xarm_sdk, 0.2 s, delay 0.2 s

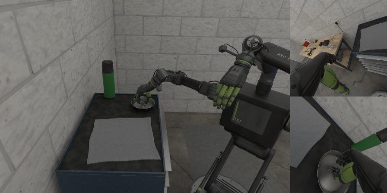R 320 -553 47, -7 -12 -99, 69 -72 3, 30, tips 15 24 125, 21 70 125, 4 70 126, -12 70 122, -27 71 110. L 356 -58 297, 0 0 -100, -100 0 0, 96, tips 15 9 124, 21 -102 125, 4 -103 125, -13 -104 122, -28 -102 103. Camera 1040 188 673, -61 -62 -49, -72 70 2
right.set_servo_cartesian([320.2, -552.9, 47.5, 178.0, 7.7, 43.3])
right.set_gripper_position(267)
right.move_thumb(15.2, 24.4, 124.8)
right.move_index(21.0, 69.6, 125.5)
right.move_middle(4.3, 69.7, 125.8)
right.move_ring(-12.4, 69.9, 121.8)
right.move_little(-27.4, 71.3, 109.7)
left.set_servo_cartesian([356.2, -57.7, 296.8, -180.0, 0.2, -90.3])
left.set_gripper_position(850)
left.move_thumb(15.1, 9.4, 123.8)
left.move_index(21.0, -102.4, 125.2)
left.move_middle(4.0, -103.3, 125.4)
left.move_ring(-12.5, -103.8, 121.8)
left.move_little(-28.1, -102.1, 103.5)

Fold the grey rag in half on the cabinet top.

right.set_servo_cartesian([333.2, -517.8, 96.9, 177.9, 5.2, 46.4])
right.move_thumb(15.2, 23.7, 124.4)
right.move_index(21.0, 70.0, 125.3)
right.move_middle(4.4, 69.6, 125.8)
right.move_ring(-12.4, 69.7, 121.8)
right.move_little(-27.3, 71.5, 109.7)
left.set_servo_cartesian([393.0, -86.5, 247.5, -179.7, -0.1, -98.8])
left.set_gripper_position(509)
left.move_thumb(15.2, -11.5, 124.4)
left.move_index(21.0, -81.3, 125.4)
left.move_middle(4.0, -82.2, 125.3)
left.move_ring(-12.5, -83.0, 121.6)
left.move_little(-27.2, -77.8, 109.1)
